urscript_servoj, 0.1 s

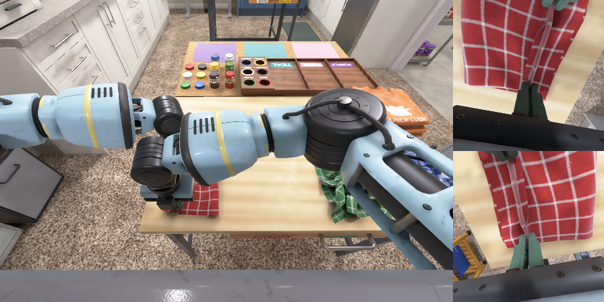R joints 114 -10 -105 85 86 -76 96, 386 133 787, 0 0 -100, 0 -100 0, 4. L joints 117 30 -107 96 86 -72 -112, 511 131 785, 0 0 -100, 0 100 0, 3. Torso joints 379. Base. Head 0 53. Camera 198 0 1273, 61 0 -80, 0 -100 0
servoj([1.9844, -0.1725, -1.8272, 1.4903, 1.4964, -1.3237, 1.6809]) # right
rq_move(246) # right
servoj([2.0358, 0.5151, -1.8638, 1.6825, 1.4952, -1.2612, -1.9559]) # left
rq_move(248) # left
set_torso([0.379])
set_base([0.000, 0.000, 0.0000])
set_head([-0.0002, 0.9209])

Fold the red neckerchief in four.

servoj([1.9843, -0.1817, -1.8242, 1.4798, 1.4986, -1.3270, 1.6791]) # right
rq_move(214) # right
servoj([2.0393, 0.5237, -1.8618, 1.6853, 1.4979, -1.2640, -1.9539]) # left
rq_move(213) # left
set_base([0.000, 0.000, 0.0004])
